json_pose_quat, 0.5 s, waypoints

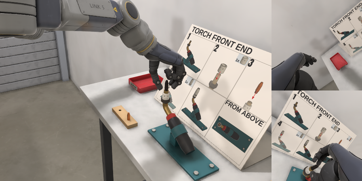R 588 -331 173, 8 -2 -100, 98 -17 8, 22, tips 15 28 124, 24 66 125, 6 66 126, -10 40 66, -21 39 60. L 520 31 360, 0 0 -100, -100 0 0, 96, tips 15 12 123, 21 -106 124, 4 -106 125, -13 -107 122, -28 -104 102. Base. Camera 206 -890 524, 40 78 -48, 89 -45 0
{"right": {"position": [0.588, -0.331, 0.173], "rotation": [0.033, 0.764, 0.644, 0.025], "gripper": 0.022, "thumb": [0.015, 0.028, 0.124], "index": [0.024, 0.066, 0.125], "middle": [0.006, 0.066, 0.126], "ring": [-0.010, 0.040, 0.066], "little": [-0.021, 0.039, 0.060]}, "left": {"position": [0.520, 0.031, 0.360], "rotation": [0.000, -0.707, 0.707, 0.002], "gripper": 0.096, "thumb": [0.015, 0.012, 0.123], "index": [0.021, -0.106, 0.124], "middle": [0.004, -0.106, 0.125], "ring": [-0.013, -0.107, 0.122], "little": [-0.028, -0.104, 0.102]}, "base": [0.000, 0.000, 0.000]}

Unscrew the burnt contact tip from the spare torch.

{"right": {"position": [0.590, -0.330, 0.172], "rotation": [0.040, 0.915, 0.402, 0.019], "thumb": [0.015, 0.029, 0.124]}}
